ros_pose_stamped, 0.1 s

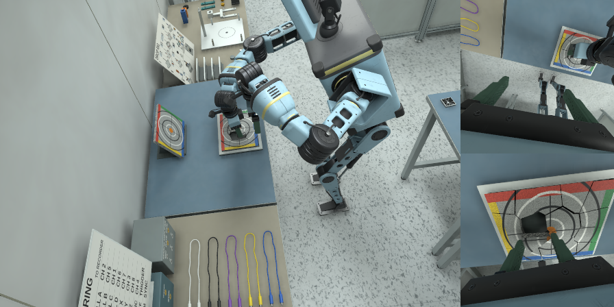R 500 103 919, -14 -1 -99, 11 -99 0, 54. L 419 271 1171, -1 0 -100, 0 -100 0, 110. Base. Camera 426 1135 2158, 8 -59 -80, -99 7 -15
right_pose: {position: {x: 0.5001, y: 0.1029, z: 0.9187}, orientation: {x: 0.996, y: 0.057, z: -0.070, w: 0.002}}
right_gripper: {position: 0.0540}
left_pose: {position: {x: 0.4185, y: 0.2711, z: 1.1715}, orientation: {x: 1.000, y: 0.000, z: -0.003, w: 0.000}}
left_gripper: {position: 0.1100}
base: {forward: 0.0000, left: 0.0000, turn_left: 0.000}

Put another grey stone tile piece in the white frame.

right_pose: {position: {x: 0.5001, y: 0.1029, z: 0.9177}, orientation: {x: 0.996, y: 0.058, z: -0.070, w: 0.002}}
right_gripper: {position: 0.0445}
left_pose: {position: {x: 0.4185, y: 0.2712, z: 1.1715}, orientation: {x: 1.000, y: 0.000, z: -0.003, w: 0.000}}
base: {forward: 0.0001, left: 0.0000, turn_left: 0.000}
